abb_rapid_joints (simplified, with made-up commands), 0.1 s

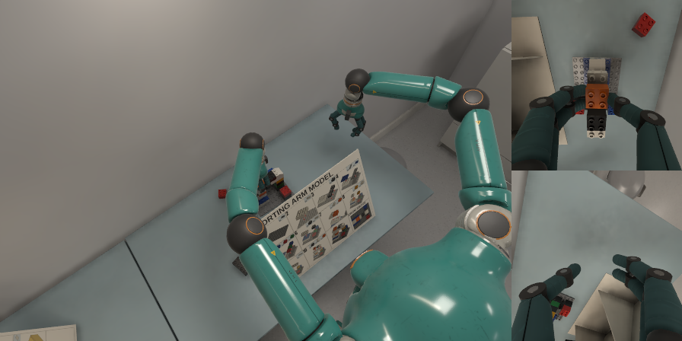R joints 108 71 -91 79 -74 83 0, 561 -324 973, 0 0 -100, -87 -49 0, 46, tips 0 -32 145, 12 31 147, -12 31 146. L joints 117 28 -105 53 -61 75 37, 607 43 933, 1 -1 -100, 100 -9 1, 25, tips 0 22 145, 12 -21 146, -12 -20 147. Torso joints 451. Base. Camera 123 304 1932, 45 -24 -86, -60 -80 -9
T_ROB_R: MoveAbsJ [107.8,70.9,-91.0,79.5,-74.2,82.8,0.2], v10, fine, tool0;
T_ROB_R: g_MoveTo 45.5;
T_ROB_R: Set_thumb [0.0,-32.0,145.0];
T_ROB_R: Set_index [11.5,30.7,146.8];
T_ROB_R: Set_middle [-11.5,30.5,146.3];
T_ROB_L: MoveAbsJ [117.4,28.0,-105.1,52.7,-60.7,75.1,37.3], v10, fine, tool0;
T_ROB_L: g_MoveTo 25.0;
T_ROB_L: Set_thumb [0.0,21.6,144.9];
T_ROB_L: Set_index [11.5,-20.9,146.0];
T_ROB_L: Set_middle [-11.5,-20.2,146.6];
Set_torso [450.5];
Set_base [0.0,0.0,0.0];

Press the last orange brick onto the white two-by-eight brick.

T_ROB_R: MoveAbsJ [107.9,70.8,-90.9,79.3,-74.2,82.8,0.2], v20, fine, tool0;
T_ROB_R: g_MoveTo 45.3;
T_ROB_R: Set_thumb [0.0,-32.1,144.9];
T_ROB_R: Set_index [11.5,30.6,146.9];
T_ROB_R: Set_middle [-11.5,30.7,146.3];
T_ROB_L: MoveAbsJ [117.1,27.9,-105.2,52.5,-60.8,74.9,37.2], v40, fine, tool0;
T_ROB_L: g_MoveTo 10.3;
T_ROB_L: Set_thumb [0.0,-4.9,132.2];
T_ROB_L: Set_index [11.5,0.0,138.2];
T_ROB_L: Set_middle [-11.5,1.9,137.5];
